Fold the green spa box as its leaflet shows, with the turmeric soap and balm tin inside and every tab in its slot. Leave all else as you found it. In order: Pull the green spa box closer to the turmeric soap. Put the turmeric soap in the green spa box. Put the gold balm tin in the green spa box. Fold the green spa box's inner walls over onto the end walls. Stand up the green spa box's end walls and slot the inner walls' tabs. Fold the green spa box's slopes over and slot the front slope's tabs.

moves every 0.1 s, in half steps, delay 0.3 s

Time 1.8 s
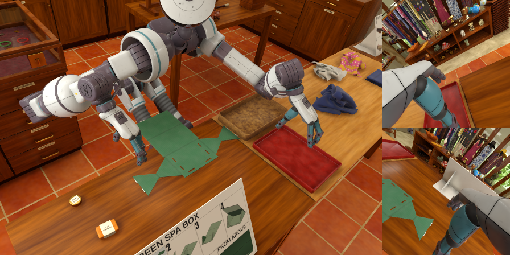C542 R457689426500600500576500435119t521487652i530630654m506630655e353697485 L617683454500600500424500565119t521513652i530370654m506370654e616699559

hold
R500498500 L500496500
R500490500e505500497 L500490500e493498495
R500482500e509498493 L500480500e487492492
R500474500e509490493 L498472500e485484494
R500466500e507482493 L498466502e484476496
R500458502e507472493 L500456502e484466496
R500450502e507468491 L500450500e487460494
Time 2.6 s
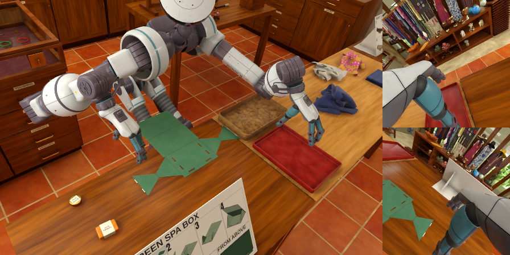C542 R457686426500600500576500435119t521487652i530630654m506630655e354697484 L617680454500600500424500565119t521513652i530370654m506370654e615698558

R500444500e508464487 L500446500e487456492
R500444498e508464487 L500446500500500498500e487456492
R500450498500500500500e507464491 L500446500e489456494
R500456500e505466495 L500452500e490458499
R500456500e505466497 L500456500e492458499
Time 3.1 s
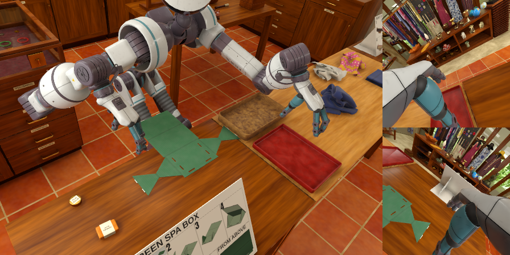C542 R457673426500600500576500435119t521487652i530630654m506630655e357690481 L617667454500600500424500565119t521513652i530370654m506370654e611689556

R500456500e503464496 L500456500e492458499
R500454500e503464494 L500454500e492458499
R500456500e505466497 L500456500e492460501
R502456500498500500500e505464497 L500456500e492458501
R500456500e502464498 L500456500498500500500e492458501
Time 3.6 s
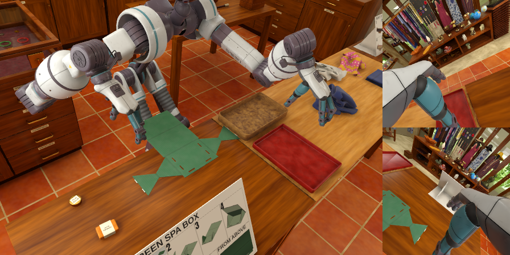C542 R457660426500600500576500435119t521487652i530630654m506630655e358680479 L617653454501600500424501565119t521513652i530370654m506370654e608677555

R500454502e503464496 L500452500e490456501
R500452500e505462497 L500452500e490454501
R500452500500500498500e503460496 L498450500e490450501
R500456500e502462498 L498456500e490454503
R498460500e502464500 L498458500500500498500e489456505
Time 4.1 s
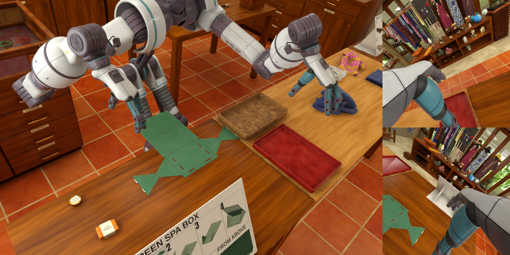C542 R457648426501600499576499435119t521487652i530630654m506630655e359670478 L617641454501600499424501565119t521513652i530370654m506370654e606665555

R498458500e502462498 L500454500e487452504
R500456502e502462498 L500456500e485452504
R500456502e502460498 L500456502e485452506
R500456500e502460498 L500454502e485450508
R500458500e500460500 L500456502e482450510
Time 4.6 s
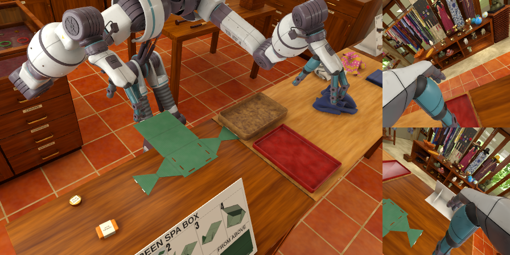C542 R457636426501600499576499435119t521487652i530630654m506630655e360660477 L617629454501600499424502565119t521513652i530370654m506370654e603652556

R500456500e500458500 L500456500e480448509
R500458500e500460500 L500458500e478450511
R500460500e500462500 L500458500e476450511
R500462500e498462502 L500466500e472454512
R500468500e497464504 L500476498e470456514
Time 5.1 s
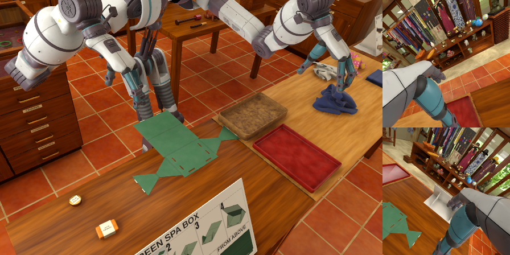C542 R457625426501600499576498435119t521487652i530630654m506630655e360649477 L617617454501600499424502565119t521513652i530370654m506370654e598639558

R500478500e495468505 L500484498e467460517
R500490500500500502500e499480504 L502496498500500502500e472476510
R502498498502500502500e504494499 L502508498502500502500e482496501
R504504499 L502518498
hold
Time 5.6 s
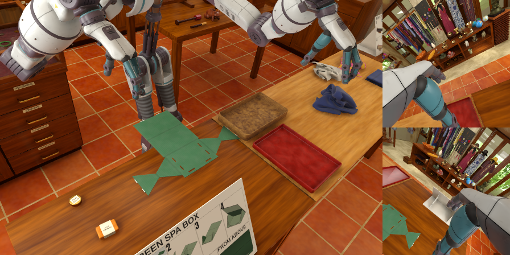C542 R457616426501600500576499435119t521487652i530630654m506630655e360638477 L617609454501600499424501565119t521513652i530370654m506370654e591626561

hold
hold
L497494504
R498498500 B498498499
B493492497
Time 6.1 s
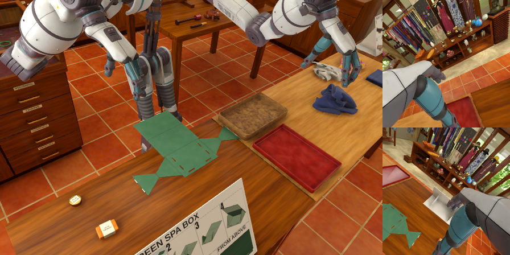C542 R458617426500600501576500435119t521487652i530630654m506630655e360638477 L618611453500600500424500565119t521514652i530370654m506370654e588626562

B487484495
B480477492
B475472490
B473469488
B474470489
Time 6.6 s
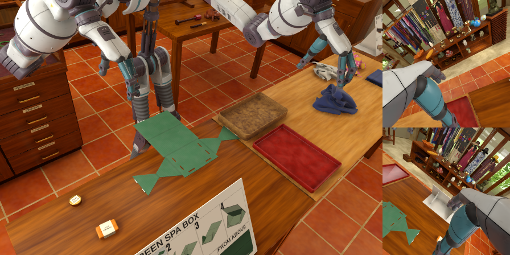C542 R452617425499600500576501434119t521487652i530630654m506630655e355638477 L612612451499600500425499566119t521513652i530370654m506370654e584626560

B476473490
B481478492
B488486495
B495494498
B499497499
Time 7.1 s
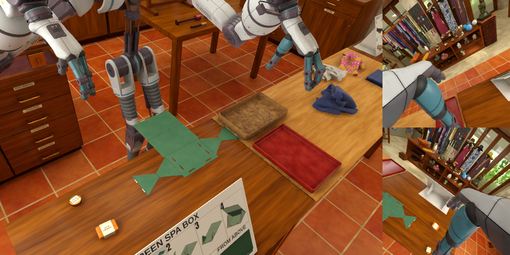C542 R422617423501600500573500431119t521487652i530630654m506630655e330638479 L583611443500600500427500569119t521514652i530370654m506370654e562626553

B500495498
B499489497
B497484496
B496479495
B495474493
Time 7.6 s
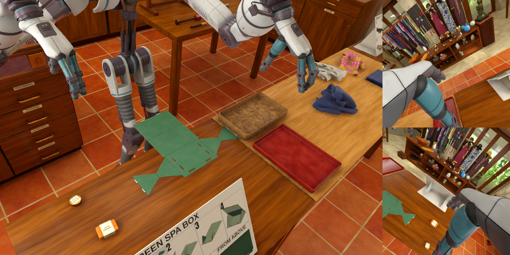C542 R418617422500600500572500431119t521487652i530630654m506630655e323638479 L579612441500600500428500569119t521513652i530370654m506370654e556626550

B495471492
B495469492
B495466492
B494464491
B494463490
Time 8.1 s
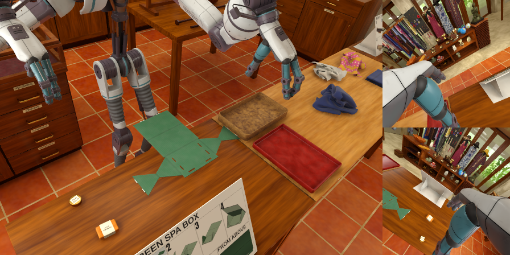C542 R402617415500600500570500429119t521487652i530630654m506630655e311638474 L563611429500600500430500571119t521514652i530370654m506370654e545626541

B494463490
B494463491
B494463491
B494464491
B494467491
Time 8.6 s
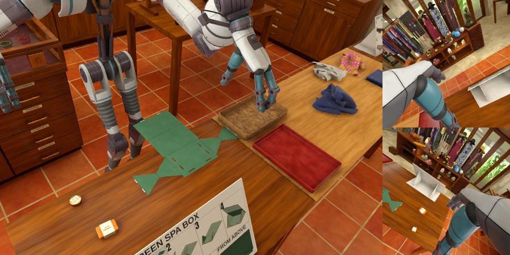C542 R379617404500600500568500427119t521487652i530630654m506630655e291638467 L541611413500600500432500573119t521514652i530370654m506370654e528625525

B495470492
B496473493
B496476494
B496480495
B497485496
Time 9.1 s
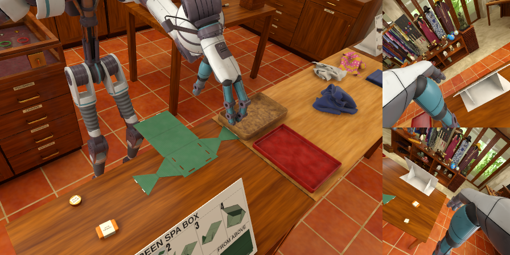C542 R359617395500600500566500425119t521487652i530630654m506630655e272638461 L521611399500600500434500576119t521514652i530370654m506370654e510626511

B499490497
B500494498
hold
hold
hold
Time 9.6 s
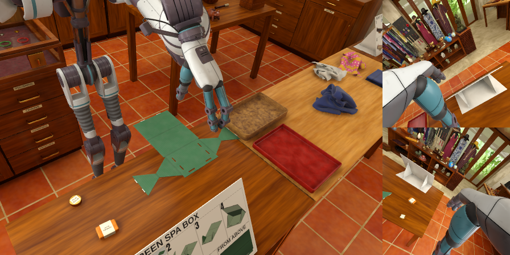C542 R348617391501600500564500424119t521487652i530630654m506630655e262638458 L511611392501600500436500577119t521514652i530370654m506370654e501625504

hold
hold
hold
hold
hold
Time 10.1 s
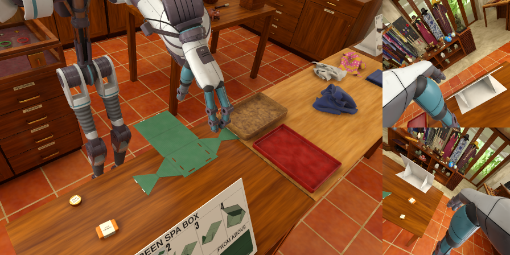C542 R349617392500600500564500423119t521487652i530630654m506630655e262638458 L511611392500600500436500577119t521514652i530370654m506370654e500626504

hold
hold
R532536493500502500500t500503501i500497501m500497500 L501542532e541522545
R566574487t500506501i500493501m500493500 L501586562e582536594
R584590486500502500500t500510501i500490501m500490500 L510614576500500500500e597538618
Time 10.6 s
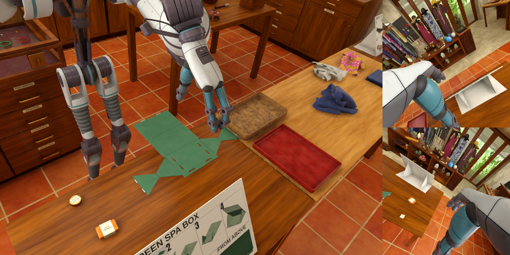C542 R349617391500600500564500423119t521487652i530630654m506630655e261638458 L511611392500600500436500577119t521514652i530370654m506370654e500626504

R588582490498504500500t500511501i500490500m500489500 L512608576498500502500e572542608
R588582490t500511500i500491500m500489500 L506610578e540564597
R584588486498502498500t500504500i500499500m500499500 L498612576e520578592
R582588484498504498500t500514501i500492501m500496500 L498608570e514574590
R584586486t499500500i500498500e525480461 L504606568
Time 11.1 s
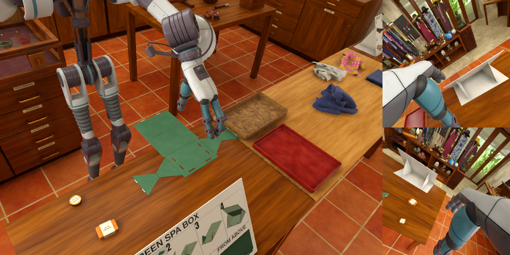C542 R367636388499600501562501422099t522498654i530617655m506619654e262636456 L513634409502600499435502576119t521514652i530370654m506370654e517634525

R584582486498502498500t500501500m500496500e537500461 L505602566500498500500
R582578484498502496500t500503500i500499500m500498500e551532467 L507594564
R582582484498504496500t500497499i500502499e565566475 L504594568
R582590484t500499500i500500499m500499500e580590482 L502602574
R586592486500502498500t500496499 L502606576
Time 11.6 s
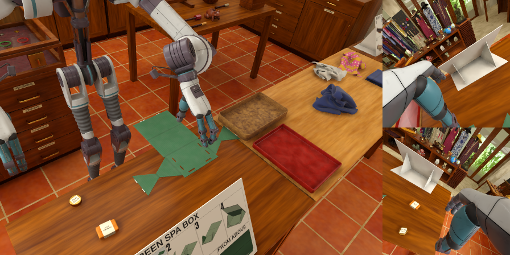C542 R388658384499600501560501420087t521505654i530612655m506613654e267630447 L513662427502600498435502576119t521514652i530370654m506370654e521653549

R588590484498504500500t500499500 L504604574
R588586484 L506606574
R586586484498504498500 L506612576
R584588484 L504612574498500500500e486522598
R584590484498502500500 L500610570
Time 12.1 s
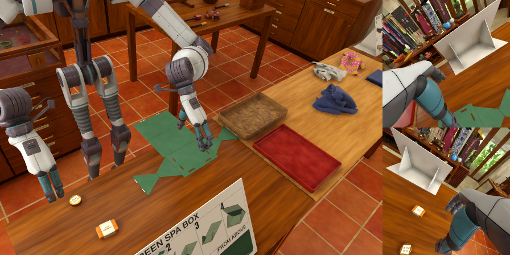C542 R410682379499600501558501418088t521504653i530612654m506612655e288651441 L514689446502600499435502576119t521514652i530370654m506370654e521665574

R584590482498502500500 L497604560e470530577
R584594484 L495602552e463532561
R580598486496502498500 L495590534e473524543
R576596488496502498500 L498572518
R552574495 L498550508
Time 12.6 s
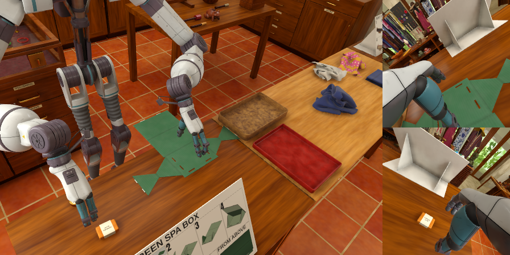C542 R432705374500600502556502417088t521504653i530612654m506612655e311667442 L515719465501600498435502576119t521514652i530370654m506370654e516673599

R524530497 L500518502
hold
hold
hold
hold
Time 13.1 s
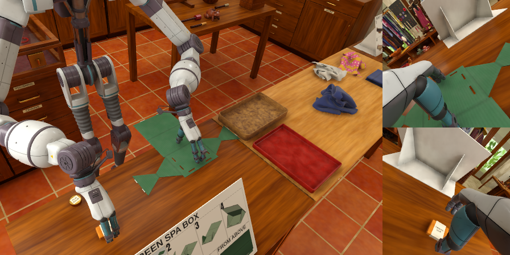C542 R445722372500600500555500416088t521504653i530612654m506612655e327676444 L515732468502600498435503576119t521514652i530370654m506370654e511677605

R502500498
R502500498 L502500498
hold
hold
hold
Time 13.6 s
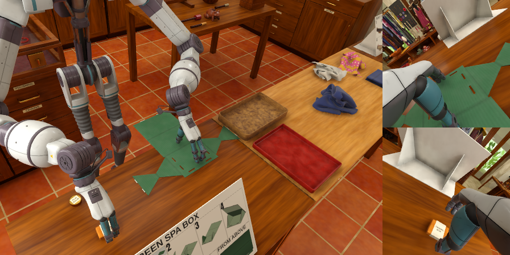C542 R445722372500600500555500416088t521504653i530612654m506612655e327676445 L514732468502600498435503576119t521514652i530370654m506370654e511677605

L502504500
L502514500502500500500
L500524500
L500522500
L500516500
hold
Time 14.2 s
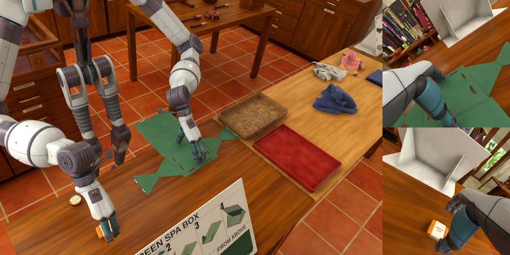C542 R445722372500600500555500416088t521504653i530612654m506612655e327676444 L515733468502600498435502576119t521514652i530370654m506370654e511677605

R502502498 L498510500
L496508492
L490508484
L481508472m501499501
L477506463t503498501
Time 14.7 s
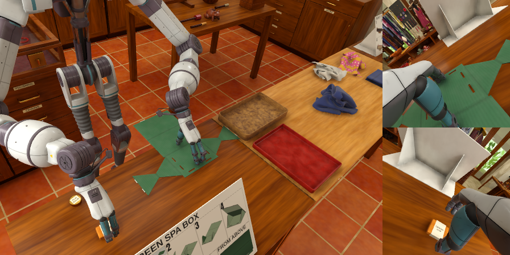C542 R445722372500600500555500416088t521504653i530612654m506612655e327676445 L515735468502600498435503576119t521514652i530370654m506370654e510678604

L473506453
L469506449m502500501
L467506449t503498501
L469506451
L471508455
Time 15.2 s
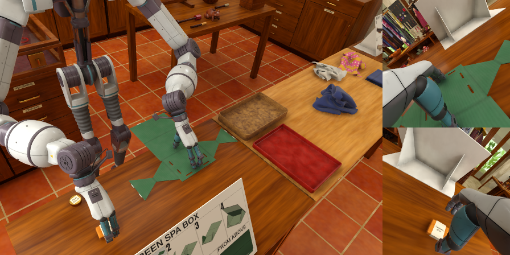C542 R445722372500600500555500416088t521504653i530612654m506612655e327676445 L511735461502600498435503576119t520514652i530370654m505369654e508681597

L475508461
L481506472m501502500
L488506482
L494506490t502499500
L496506496
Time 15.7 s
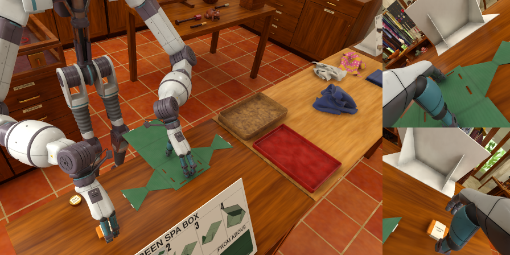C542 R445722372500600500555500416088t521504653i530612654m506612655e327676444 L503735449502600498435503576119t521514652i530370654m506369655e503685584

hold
hold
hold
hold
hold
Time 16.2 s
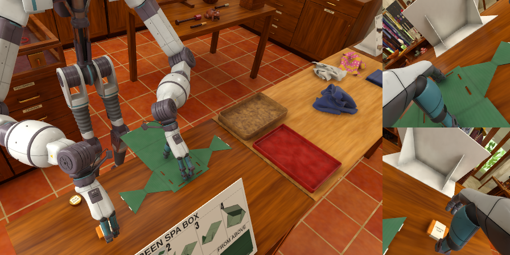C542 R445722372500600500555500416088t521504653i530612654m506612655e327676444 L502735446502600498435503576119t522514652i530370654m506369654e502686582

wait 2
Lm501502500
Lt501499500
hold
Lt501498500m500502501
Lt501497500
Lt500495501
Lt500495502m501503501
hold
Lt500495501
hold
Lt500497500
Lt499498500
Lt499497501
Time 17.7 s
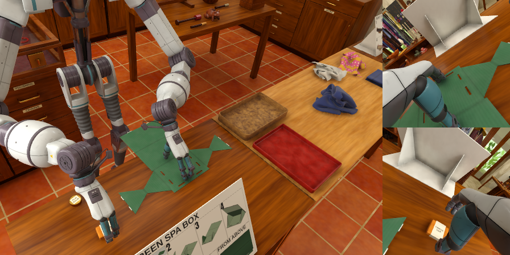C542 R445722372500600500555500416088t521504653i530612654m506612655e327676444 L502735446502600498435503576119t523511652i530370654m506369655e501686582

Lt499496501
Lt499496501
Lt499498500
Lt499498500
Lt499497501
Lm501504501
hold
Lt500498500m501504500
Lt499499499
hold
